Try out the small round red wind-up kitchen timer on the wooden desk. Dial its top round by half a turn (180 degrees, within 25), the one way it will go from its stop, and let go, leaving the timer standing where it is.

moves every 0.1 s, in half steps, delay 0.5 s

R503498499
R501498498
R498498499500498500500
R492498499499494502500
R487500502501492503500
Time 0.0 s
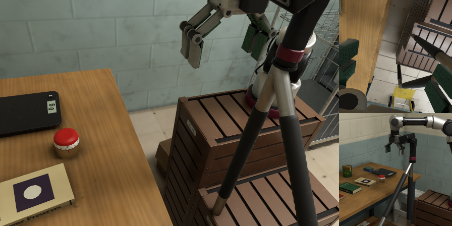C540 R529555347501600500593499536112

R478500503501488503500
R471502505501484503500
R463502509501482504500
R459504509500478506500
R452506511500474506500
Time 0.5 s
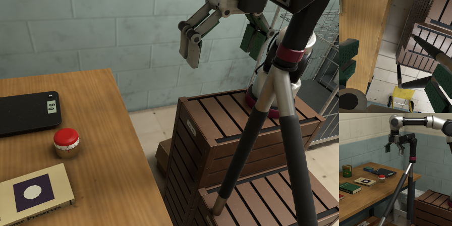C540 R528555348501600500593499538112

R447510512502470507497
R444514515502468507500
R441518518501464509496
R439522517501462509500
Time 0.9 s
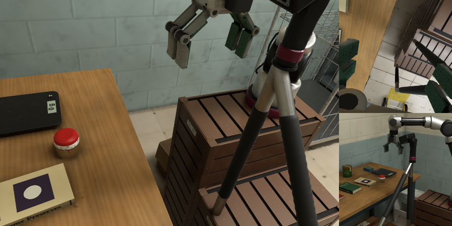C540 R522556349499600501588501548112

R439526517501462509500
R441528518501462509500
R443530519501462509500
R447536518501462509500
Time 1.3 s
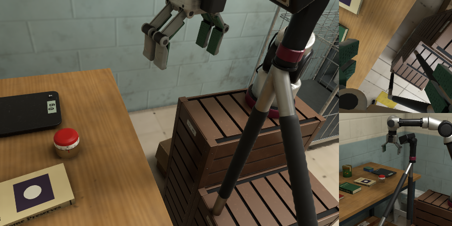C540 R511558352495600501576504565112

R449538519501464511497
R453542520501462511500
R455546521501462509496
R457550521501462509500
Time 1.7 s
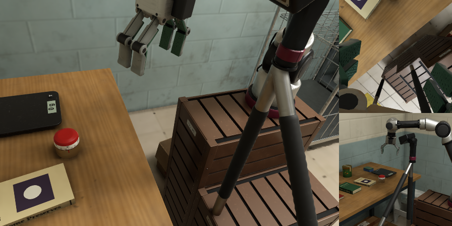C540 R497564356489599499555507583108

R459552522501462509500
R461554523501462511500
R463560523501462509500
R464564526501464509500
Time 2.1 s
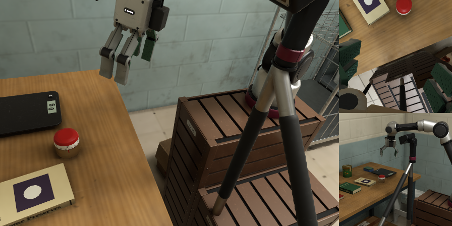C540 R486572360484599496529509595108

R466568526501464509500
R471566524501464509497
R474564521501466509500
R478558520501470509500
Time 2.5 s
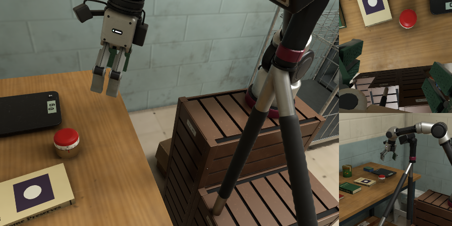C540 R476584364480598492501509600104

R482554517502474507500
R487546514500476506500
R490542511501480504500
R494534511501484504500
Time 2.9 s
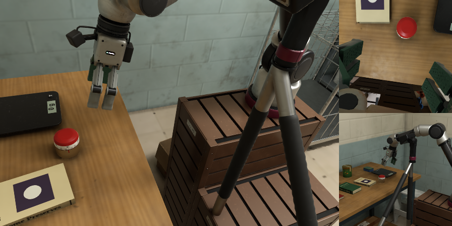C540 R469598369478597487474507596104

R495526509501488503500
R498518506501492503500
R499512504499494502500
hold
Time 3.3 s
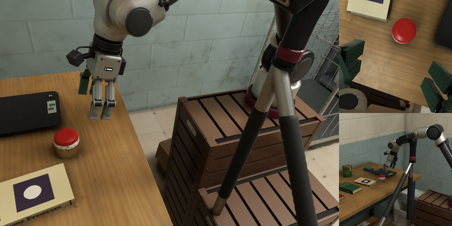C540 R464610373476596483455505589101

R500500500
hold
hold
hold
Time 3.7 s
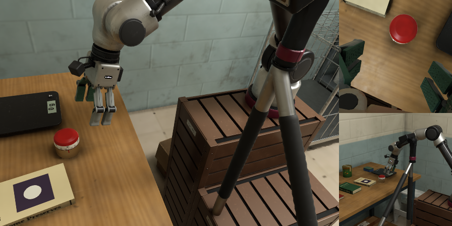C540 R462617375476595481446503584101

hold
R504496499
R505494497
R505492497
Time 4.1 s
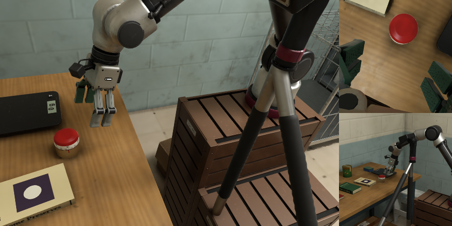C540 R462618375476595480445504583101

hold
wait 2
R501500498502496501500
R497502497502492501496
R492504493503486499500
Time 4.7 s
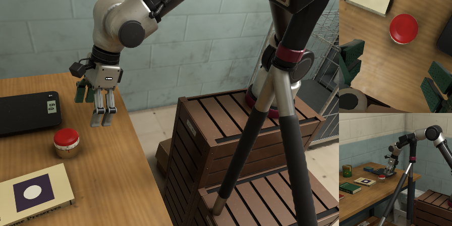C540 R462617375476595480445504584101

R486506491504480499493
R482510490505474497500
R480510489505470497490
R477512486507468498500
R477512486506468500497
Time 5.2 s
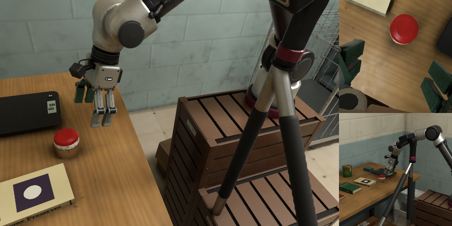C540 R462618375477595480443503582101

R477512486506468500500
R477510486505470497500
R480508485505472497500
R485506489504476499497
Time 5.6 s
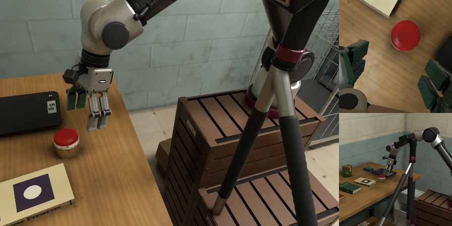C540 R458620373482596480429502571090

R492504491504484501500
R496504494502490501500
hold
hold
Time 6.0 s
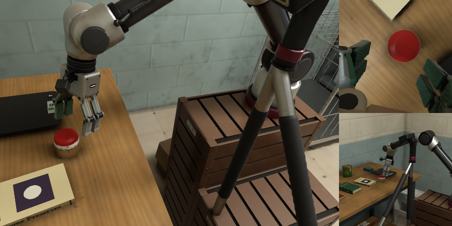C540 R453623370488597481415500553087

hold
R503496497500498500500
R503498497502494501500
R501498496502488501500
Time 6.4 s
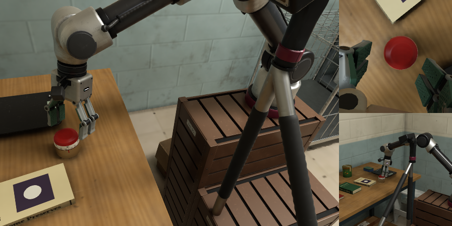C540 R450625368490598482409499541084

R499498496504484501500
R497498495504478499500
R499500491506472500500
R499500491506466502500
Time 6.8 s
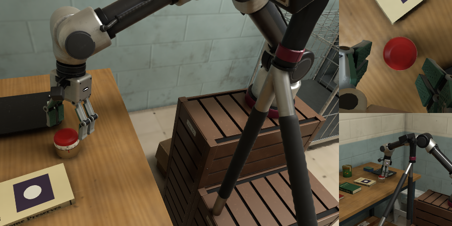C540 R450625368491598482408499540084

R499500491508462503497
R496502492508460501500
R497504490508460501500
R496506492508460503500
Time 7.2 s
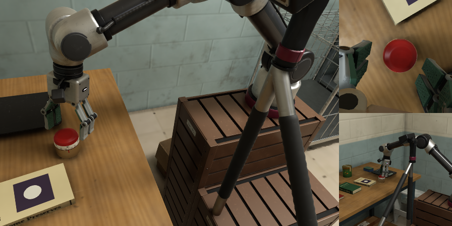C540 R449625367493598483404498527084

R498504493508460503500
R500506494508460501500
R502506494508460501500
R501506496506460500500
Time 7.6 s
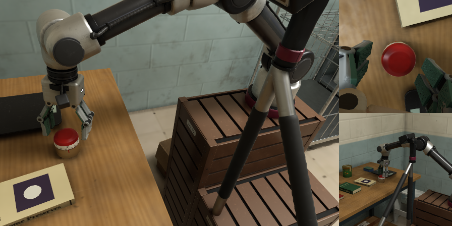C540 R448626366496599487400496499080

R501508498506462502497
R500510500508464503500
R501506498508468503500
R501504498506474500500
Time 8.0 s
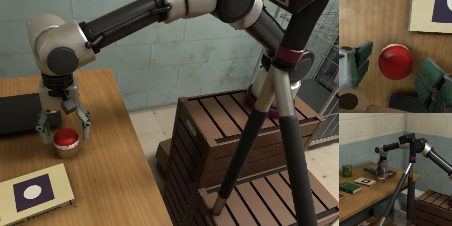C540 R448628364499600492405496470081

R503504499504480499500
R503502499502488501500
R503500499499494502500
R502498501500496500500
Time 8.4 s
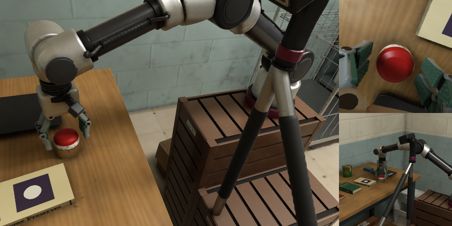C540 R448630364499600497416498445081

hold
hold
hold
R502496501499500502490
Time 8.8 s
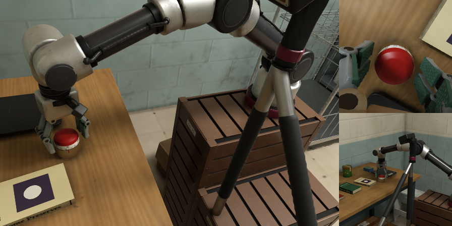C540 R448631364499600499424499435078

R500496500499500502476
hold
R502498501
hold
hold
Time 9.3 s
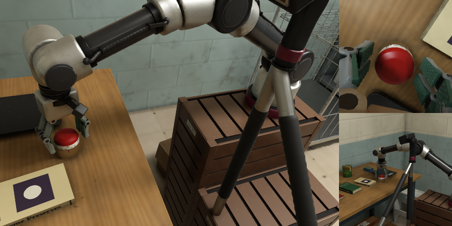C540 R448631364500600499425499434078

R503498499500500500493
hold
R503500499
R503502499
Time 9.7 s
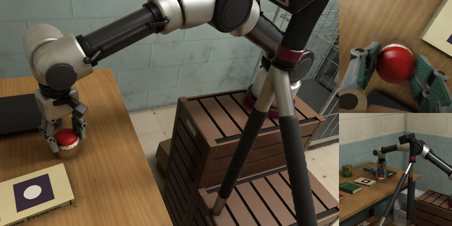C540 R447631364499600499425499434060

R503504499
R503506499
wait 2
R504506499500504500500
R504506499500508500500
R504506499501512498500
R504506499501518498500
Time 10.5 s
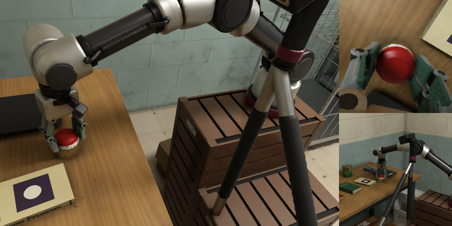C540 R447631364499600499425499434059

R504506499500526500500
R504506499500532500500
R504506499501540498500
R504506499501546498500
R504506499500552500500
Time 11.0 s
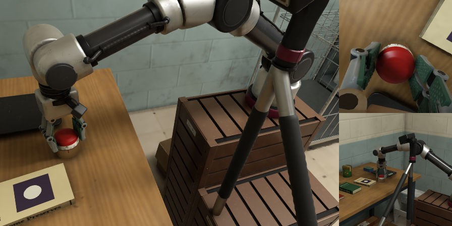C540 R447631364499600499422499438059

R506506500501554498500
R504506499501556498500
R504506499501556498500
R504506499501556498500
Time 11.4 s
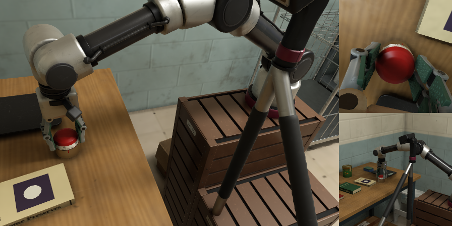C540 R447631364499600499410499456059

R504506499501556498500
R504506499501556498500
R504506499501556498500
R504506499501556498500
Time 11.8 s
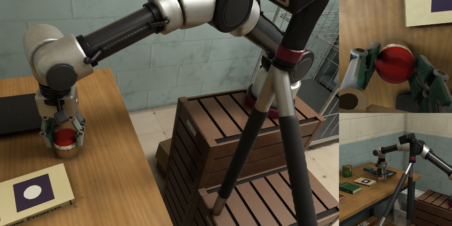C540 R447631364499600500400499493059

R504506499500556500500
R504506499500556500500
R504506499501554498500
R504506499501554498500
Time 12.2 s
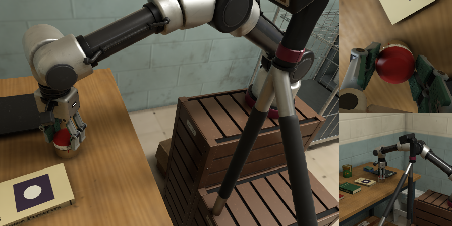C540 R447631364499600500405499532059

R504506499500556500500
R505506497500556500500
R505506497498556499500
R505506497498556499500
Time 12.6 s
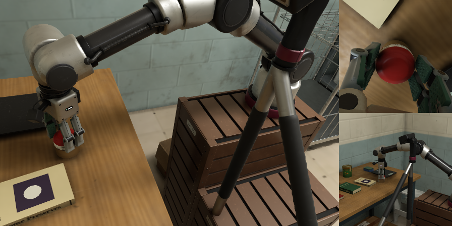C540 R446631365499600501425498566059

R504506499500556500500
R505506497500556500500
R505506497498556499500
R505506497498556499500
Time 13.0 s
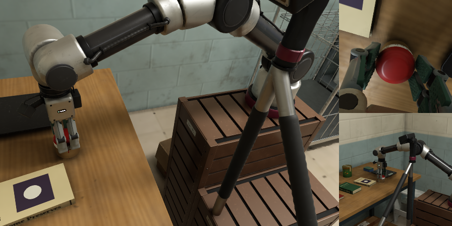C540 R446631365499600501456498590060

R504506499500556500500
R504506499498556499500
R504506499498556499500
R505506497500552500500
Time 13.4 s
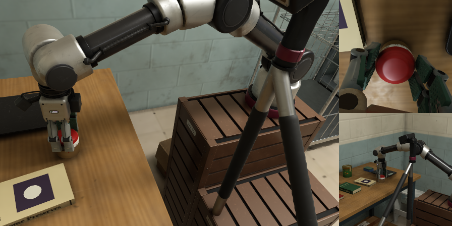C540 R446631365500600501494499600060

R505506497500550500500
R505504497498544499500
R505504497498538499500
R505504497500530500500
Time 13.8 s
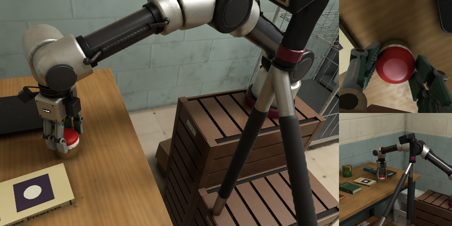C540 R446631365500600501533499594060

R505504497500524500500
R505506497498516499500
R503506499500510500500
hold
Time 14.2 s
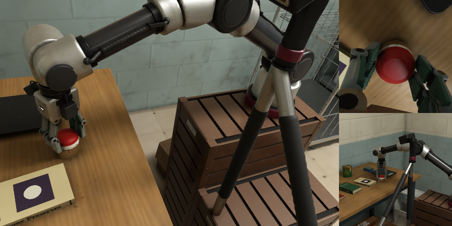C540 R447631365501600501564499577060

hold
R503500499
R503498499500500500526
R503496499
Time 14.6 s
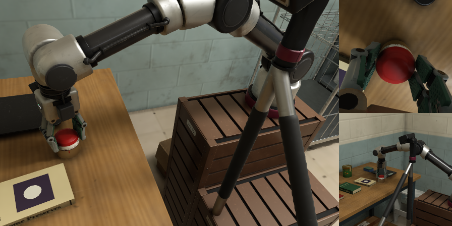C540 R447631365501600501576499565060

hold
hold
hold
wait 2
R503492499
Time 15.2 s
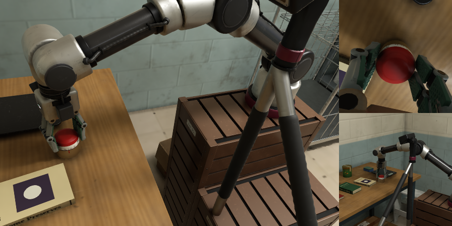C540 R447631365501600501577498563059

R503486497499500502503
R503474497
R505466497500500500507
R507456498
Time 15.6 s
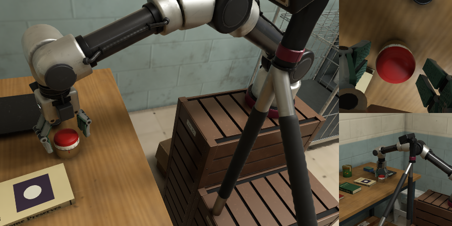C540 R447631365501600501577498563086

R508450496500500500506
R513446494
R516448491500500500504
R521454488
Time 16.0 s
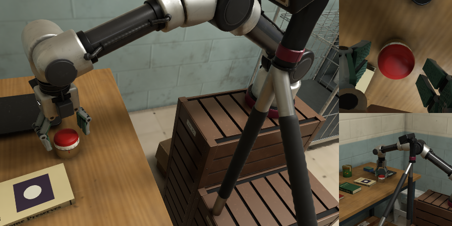C540 R447628365500600501577499563086

R522458484500500500504
R527462482
R531464483500500500503
R534468482
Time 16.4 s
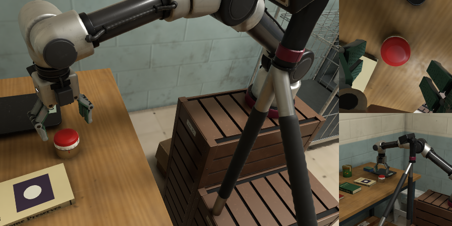C540 R449618364501600501577499563099

R534474480
R530480479
R527486484501500498503
R521490488
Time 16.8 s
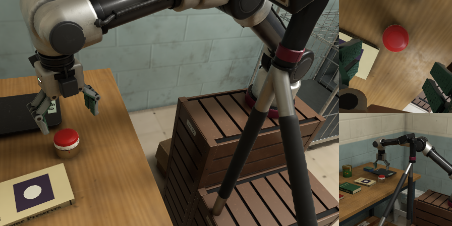C540 R453610361501600501577499563108

R515494494500500500500
hold
R504498499
hold
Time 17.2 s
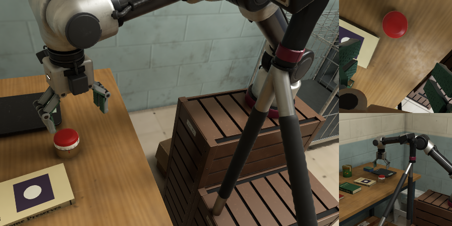C540 R459605357500600501577499563111

hold
hold
hold
hold
